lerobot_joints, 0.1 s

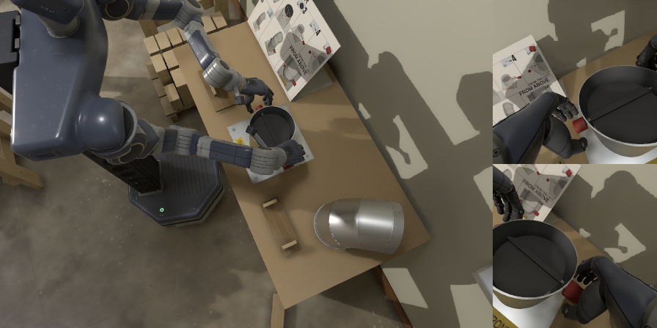R joints -30 28 56 96 6 -90 -46, 505 -211 895, -5 7 -100, 93 37 -2, 52, tips 15 13 124, 21 81 126, 4 80 125, -12 81 122, -27 83 109. L joints 23 44 -89 101 8 -84 92, 458 -16 894, 6 -24 -97, -97 -23 0, 46, tips 15 -16 124, 21 -77 126, 4 -77 125, -12 -78 122, -28 -80 109. Torso joints 632. Base. Camera 337 -552 1967, 3 30 -95, 98 -18 -2
{"right_j1.pos": -30.5, "right_j2.pos": 27.6, "right_j3.pos": 56.2, "right_j4.pos": 96.3, "right_j5.pos": 6.2, "right_j6.pos": -90.1, "right_j7.pos": -45.9, "right_grip.pos": 55, "right_thumb_x.pos": 14.8, "right_thumb_y.pos": 13.0, "right_thumb_z.pos": 124.2, "right_index_x.pos": 21.1, "right_index_y.pos": 80.7, "right_index_z.pos": 125.8, "right_middle_x.pos": 3.9, "right_middle_y.pos": 79.9, "right_middle_z.pos": 125.2, "right_ring_x.pos": -12.5, "right_ring_y.pos": 80.5, "right_ring_z.pos": 121.6, "right_little_x.pos": -27.5, "right_little_y.pos": 83.0, "right_little_z.pos": 109.4, "left_j1.pos": 22.7, "left_j2.pos": 43.8, "left_j3.pos": -89.4, "left_j4.pos": 100.6, "left_j5.pos": 7.6, "left_j6.pos": -83.9, "left_j7.pos": 91.9, "left_grip.pos": 48, "left_thumb_x.pos": 15.5, "left_thumb_y.pos": -16.2, "left_thumb_z.pos": 124.4, "left_index_x.pos": 20.7, "left_index_y.pos": -77.2, "left_index_z.pos": 126.0, "left_middle_x.pos": 4.1, "left_middle_y.pos": -77.1, "left_middle_z.pos": 125.1, "left_ring_x.pos": -12.5, "left_ring_y.pos": -78.2, "left_ring_z.pos": 122.1, "left_little_x.pos": -27.6, "left_little_y.pos": -79.8, "left_little_z.pos": 109.4, "t1.pos": 631.8, "forward.pos": 0.0, "left.pos": 0.0, "turn_left.pos": 0.0}

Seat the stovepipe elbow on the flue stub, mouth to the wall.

{"right_j1.pos": -30.4, "right_j2.pos": 27.8, "right_j3.pos": 56.1, "right_j4.pos": 96.6, "right_j5.pos": 6.1, "right_j6.pos": -90.6, "right_j7.pos": -45.8, "right_grip.pos": 55, "right_thumb_x.pos": 14.9, "right_thumb_y.pos": 12.3, "right_thumb_z.pos": 124.2, "right_index_x.pos": 20.7, "right_index_y.pos": 80.7, "right_index_z.pos": 125.8, "right_middle_x.pos": 3.8, "right_middle_y.pos": 80.1, "right_middle_z.pos": 125.3, "right_ring_x.pos": -12.4, "right_ring_y.pos": 80.3, "right_ring_z.pos": 121.5, "right_little_x.pos": -27.4, "right_little_y.pos": 83.2, "right_little_z.pos": 109.4, "left_j1.pos": 23.2, "left_j2.pos": 44.2, "left_j3.pos": -89.9, "left_j4.pos": 101.1, "left_j5.pos": 7.9, "left_j6.pos": -83.9, "left_j7.pos": 92.2, "left_grip.pos": 48, "left_thumb_x.pos": 15.3, "left_thumb_y.pos": -16.4, "left_thumb_z.pos": 124.4, "left_index_x.pos": 20.7, "left_index_y.pos": -77.3, "left_index_z.pos": 125.9, "left_middle_x.pos": 4.1, "left_middle_y.pos": -77.1, "left_middle_z.pos": 125.1, "left_ring_x.pos": -12.5, "left_ring_y.pos": -78.3, "left_ring_z.pos": 122.0, "left_little_x.pos": -28.1, "left_little_y.pos": -79.5, "left_little_z.pos": 109.3, "t1.pos": 631.2, "forward.pos": 0.2, "left.pos": 0.1, "turn_left.pos": 0.0}
